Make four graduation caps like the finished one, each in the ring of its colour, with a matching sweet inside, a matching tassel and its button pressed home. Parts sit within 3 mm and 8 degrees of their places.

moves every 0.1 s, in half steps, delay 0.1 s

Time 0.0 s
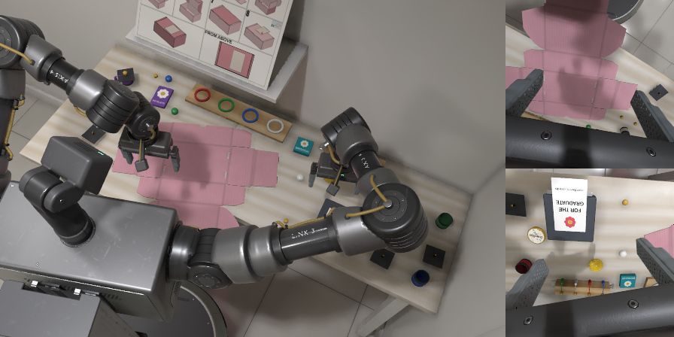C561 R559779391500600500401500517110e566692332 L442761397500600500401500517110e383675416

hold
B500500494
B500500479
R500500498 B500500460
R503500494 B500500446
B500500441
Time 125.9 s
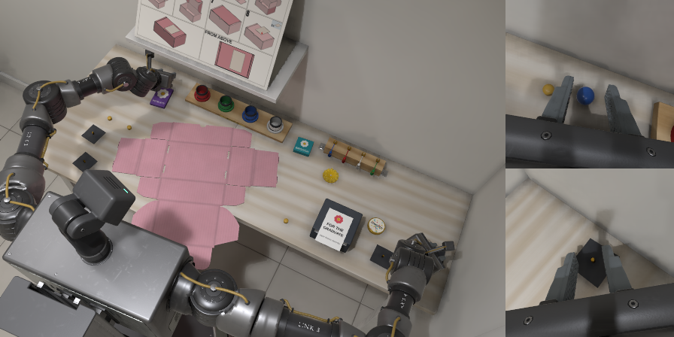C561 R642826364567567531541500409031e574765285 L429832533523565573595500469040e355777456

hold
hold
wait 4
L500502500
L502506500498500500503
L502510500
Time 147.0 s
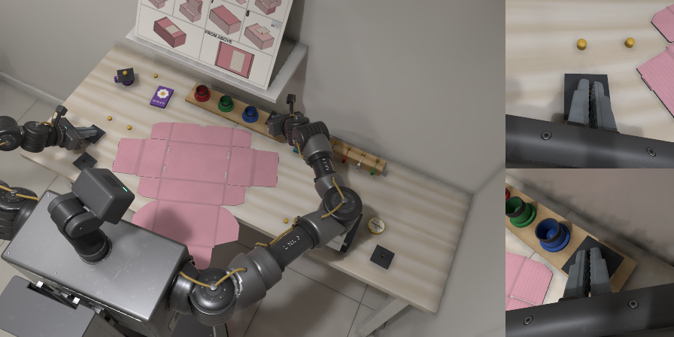C561 R525822479475567570594500533004e559770371 L372835470555564553569500428005e280768408

R500498500500498500500
hold
R500500502
R499500504
R499500504
R501500506
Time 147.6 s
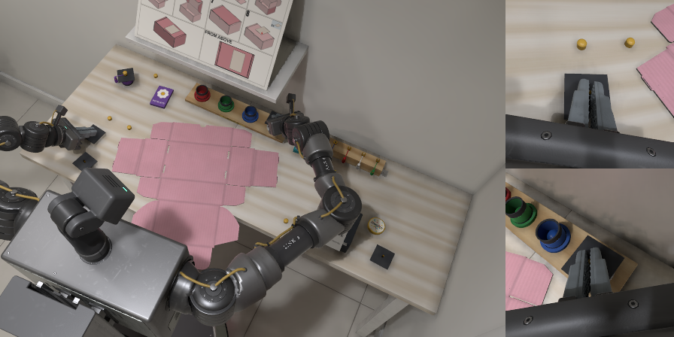C561 R525822479475567570594500534004e559770371 L372835470555564553569500428005e280768408

R501502504
R502504502
R500506500
R500508500
R500508500
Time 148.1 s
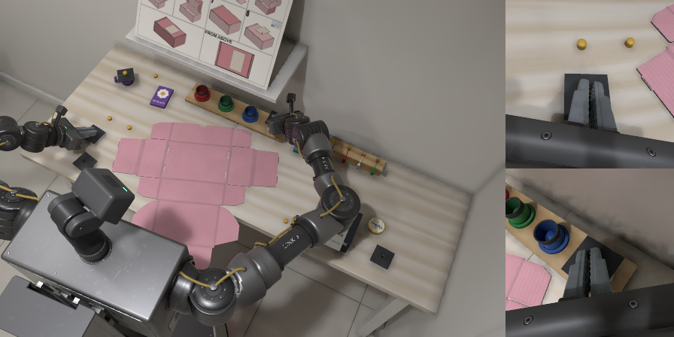C561 R525823480475567570594500534004e558771372 L372835470555564553569500428005e280768408

R500506500
R500506500
R500506500
R500508498
R500506498
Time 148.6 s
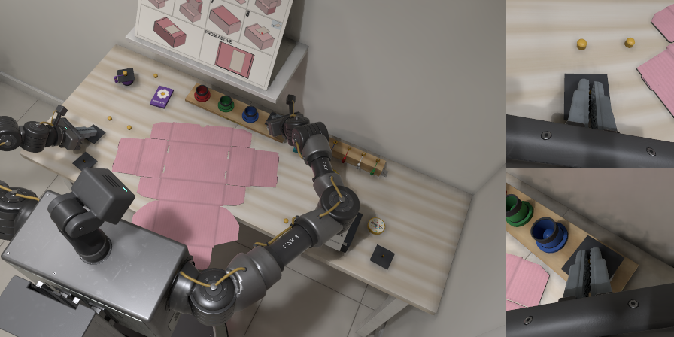C561 R525825480475567570594500534004e558772372 L372835470555564553569500428005e280768408

R500506498
R500500500
hold
hold
hold
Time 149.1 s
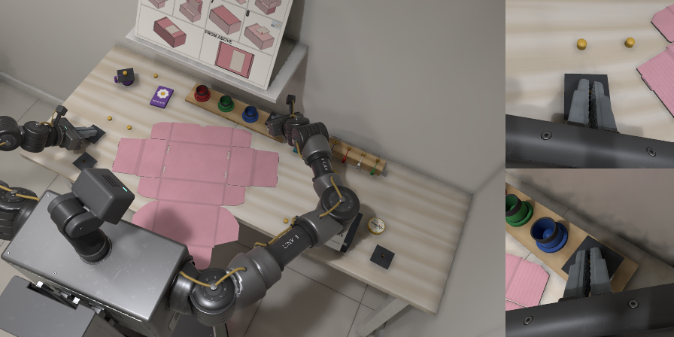C561 R525825480475567570594500534004e558772372 L372835470555564553569500428005e280768408

hold
hold
R500500498500500500514
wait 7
R500490498 L500490500
R503480494 L500476500
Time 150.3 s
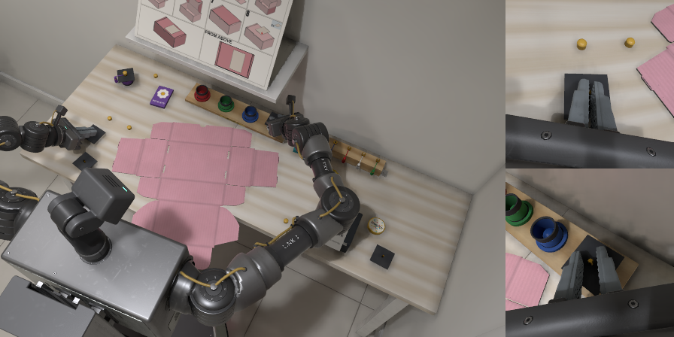C561 R525825480475567570594500534018e558772371 L372835470555564553569500428005e280768408

R512466480502502500500 L500454498
R522462461502506500500 L504440499
R538468442500510500500 L525438509
R550482432500516500500 L549450520500498500500
R556490429502518500500 L572470530500496500500
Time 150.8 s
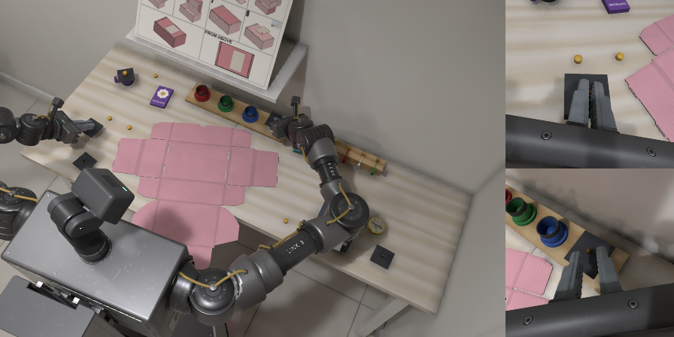C561 R531817471479566572596500529018e566768360 L375823471556564553569500428005e281767411

R559492428502518500500 L583484532
R561492426502518500500 L592490532500496500500
R561492424502520502500 L594492530
R561494424502518502500 L594494530500496502500
R563496425502518500500 L594498532e593510579
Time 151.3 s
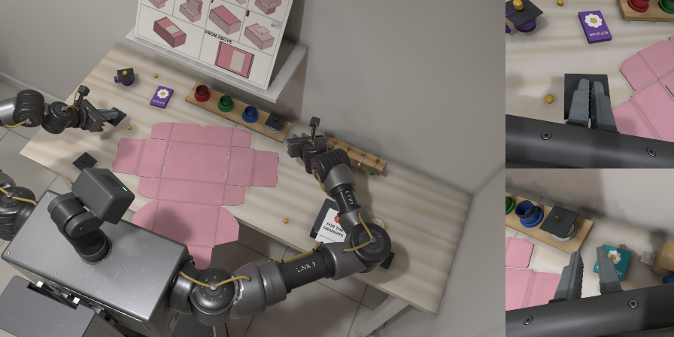C561 R544815454490565575599500514018e573768343 L395820478554564554571499430005e296773429

R565496427502516500500 L592500532500496500500e593506569
R563494427502514500500 L592500532502496500500
R565494429502514500500 L590500528502496500500
R568494434502514500500 L591498526500496500500
R571494436502514500500 L591498526500496500500
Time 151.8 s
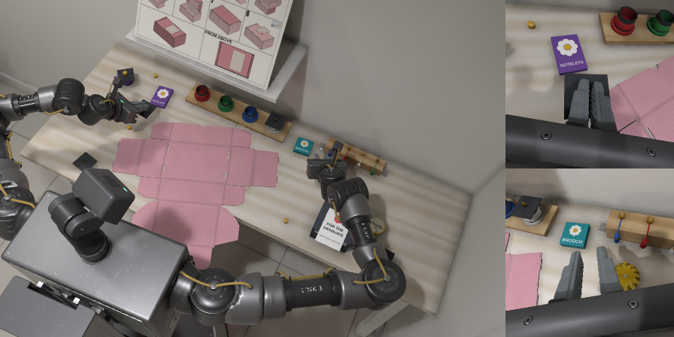C561 R562814433501563577600500498018e578767317 L421819487552564556573500432005e325776448

R572494434504512499500 L591498526500496500500
R570494432504512499500 L593498524500496500500
R570492430504512499500 L594498522500496500500
R568494432504512501500 L592500520502496500500
R570496430502512500500 L594500520502496498500
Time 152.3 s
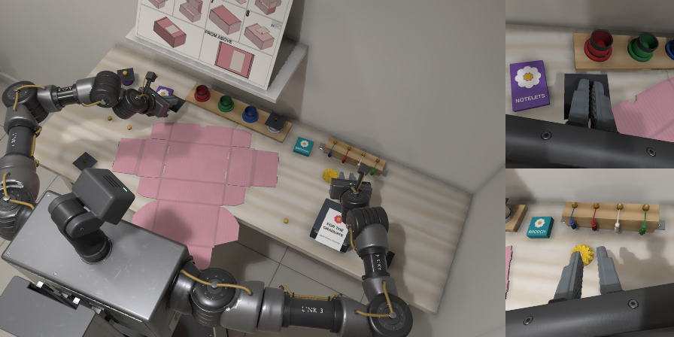C561 R580812416510561579599500487018e577765297 L445819493550565558576500435005e350776455

R567498427502510500500 L594500518500496498500
R561496426504510499500 L592500518500496500500
R554498421504510499500 L593500516
R545500415502510498500 L591500515502498500500
R537504411502508500500 L584504516
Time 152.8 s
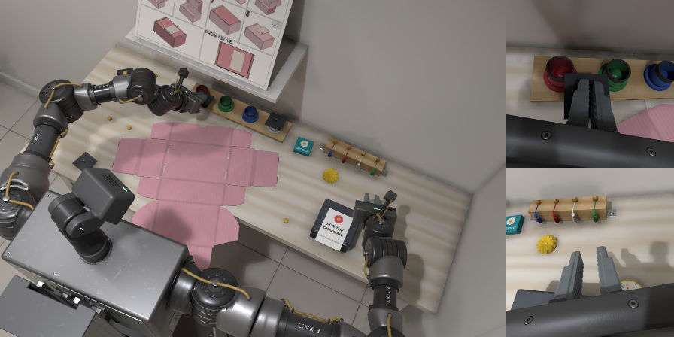C561 R595812399517559579598500479018e573762282 L467819498548565559577500437005e370776456

R531510410502508500500e469488429 L572510518500498498500
R526518409500508500500e466492432 L550512514
R521522410500506498500 L529512510
R517532412502506498500 L511508506
R514542419502506500500
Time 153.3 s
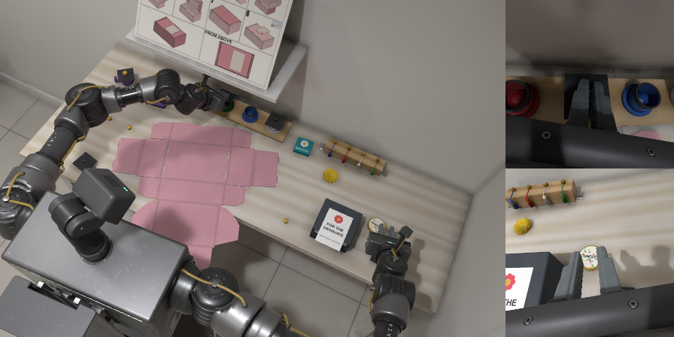C561 R603815376523558578596500472018e564758265 L483822501548564560578500438005e386776453

R508556449
R502564478
R498554498
R498536500 L500500500
R500514500
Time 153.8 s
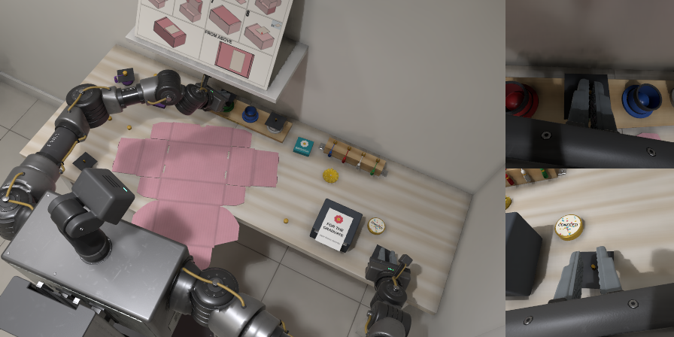C561 R604828364525557578595501469018e562758261 L484822501548564560578500438005e387776453

hold
hold
R500500500
hold
hold
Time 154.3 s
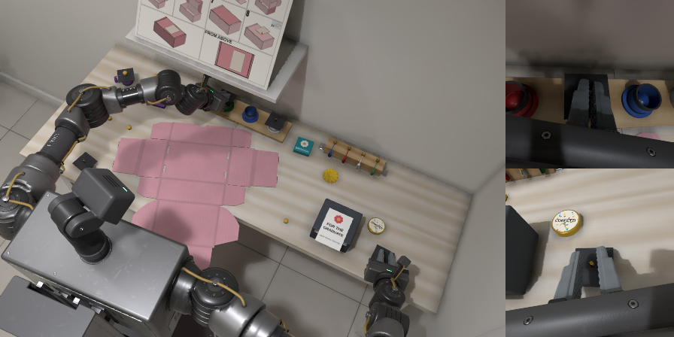C561 R604830364525557578595500469018e562758261 L483822501548564560578500438005e387776453

hold
L500502502
L500504502
hold
L498504500
L498506500
